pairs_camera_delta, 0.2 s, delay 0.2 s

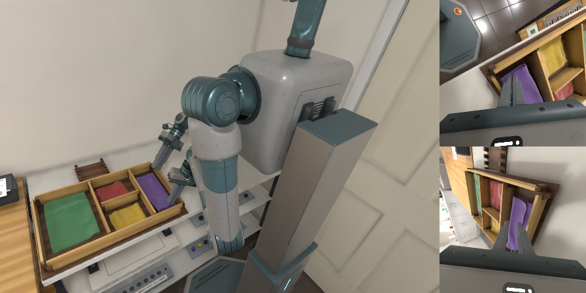R -304 96 1156, -48 86 -15, 48 40 78, 21. L -215 240 1061, -48 79 39, -82 -25 -51, 2. Base. Camera 855, 12 -82 -56

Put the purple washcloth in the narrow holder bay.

R: position x=+0 y=+0 z=+0 rotation rx=+0.0 ry=-0.1 rz=+0.0 | L: position x=+2 y=-2 z=+1 rotation rx=+3.4 ry=+1.4 rz=-8.4 grip=-2
